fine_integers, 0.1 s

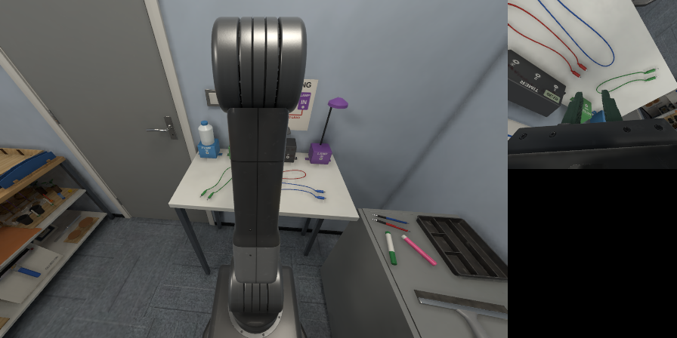R 540 -12 1100, 19 21 -96, -73 69 0, 30. Base. Head 1 41. Camera -84 2 1505, 76 2 -65, 2 -100 0
54037,-1168,110027,-11342,26408,1687,3000,0,0,0,200,7073

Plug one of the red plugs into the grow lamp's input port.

57194,-1629,105718,-14363,24784,2289,2360,2,-9,0,200,7073
